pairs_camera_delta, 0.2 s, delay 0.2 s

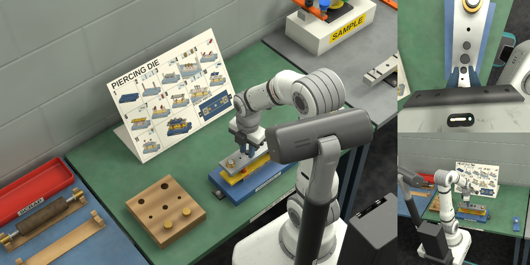R 151 58 1811, 5 64 77, 76 47 -44, 23. Base. Camera 1556, -5 -65 -76

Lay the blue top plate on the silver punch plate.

position x=+7 y=-17 z=-14 rotation rx=-0.1 ry=+0.0 rz=+0.0 grip=+3 | base forward=+0 left=+0 turn_left=+0.0
